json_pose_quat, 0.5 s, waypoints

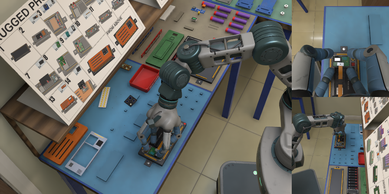R 526 39 67, 21 45 -87, 39 -85 -35, 49, tips 0 -34 158, 34 0 158, 0 34 157, -34 0 157. Base. Camera 434 551 1061, 12 -58 -81, -99 -10 -8
{"arm": {"position": [0.526, 0.039, 0.067], "rotation": [0.212, -0.951, -0.170, -0.147], "gripper": 0.049, "thumb": [0.000, -0.034, 0.158], "index": [0.034, 0.000, 0.158], "middle": [0.000, 0.034, 0.157], "ring": [-0.034, 0.000, 0.157]}, "base": [0.000, 0.000, 0.000]}

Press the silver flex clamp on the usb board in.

{"arm": {"position": [0.513, 0.060, 0.060], "gripper": 0.050, "thumb": [0.000, -0.035, 0.158], "index": [0.035, 0.000, 0.158], "middle": [0.000, 0.035, 0.157]}}
